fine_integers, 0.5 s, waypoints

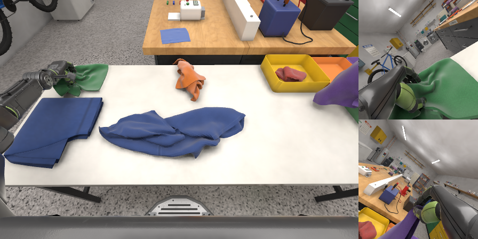R 496 -656 472, 62 0 -79, 79 1 62, 0, tips 16 43 123, 21 57 125, 5 58 125, -12 53 122, -28 55 109. L 704 525 43, 45 8 -89, -88 -16 -46, 42, tips 15 -19 124, 21 -75 125, 4 -76 125, -13 -76 122, -28 -75 110. Base. Head 0 55. Camera 95 -1 539, 57 0 -82, 0 -100 0
49604,-65614,47250,18265,18507,6311,0,1589,4277,12261,2103,5692,12497,458,5844,12508,-1237,5280,12163,-2774,5533,10915,70444,52547,4339,-21077,17651,-4277,4180,1502,-1887,12389,2117,-7536,12504,391,-7597,12538,-1271,-7624,12159,-2790,-7512,10971,0,0,0,-7,9598

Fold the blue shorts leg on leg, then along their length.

40335,-67634,47153,17493,19693,6523,9,1646,4772,12138,2069,5164,12305,464,5656,12434,-1236,5348,12159,-2772,5528,10916,69535,51940,8044,-21044,18315,-4129,6497,1502,-723,12396,2110,-8255,12511,393,-8406,12546,-1260,-8476,12182,-2752,-8671,10955,0,-4,1,-6,9591
